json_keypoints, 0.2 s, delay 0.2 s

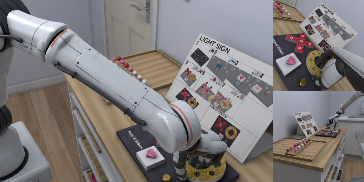R 477 -434 51, 1 0 -100, 98 17 1, 38, tips 21 37 176, 34 96 178, 8 96 178, -15 61 79, -31 60 72. Base. Camera 51 -742 639, 51 67 -54, 79 -61 0
{"arm": {"points": [475.4, -434.9, 170.6, 448.4, -439.3, 50.2, 505.3, -429.4, 50.9], "thumb": [20.7, 36.6, 175.9], "index": [33.6, 95.7, 178.2], "middle": [8.3, 95.6, 177.6], "ring": [-14.5, 61.2, 79.5], "little": [-31.3, 59.7, 72.4]}, "base": [0.0, 0.0, 0.000]}

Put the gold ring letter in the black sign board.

{"arm": {"points": [474.9, -435.1, 167.8, 455.3, -438.3, 47.5, 497.8, -430.9, 48.1], "thumb": [22.2, 51.5, 172.2], "index": [32.6, 88.9, 176.1], "middle": [8.2, 88.1, 175.5], "ring": [-14.9, 61.4, 78.9], "little": [-30.6, 59.6, 72.5]}, "base": [0.0, -0.1, 0.000]}
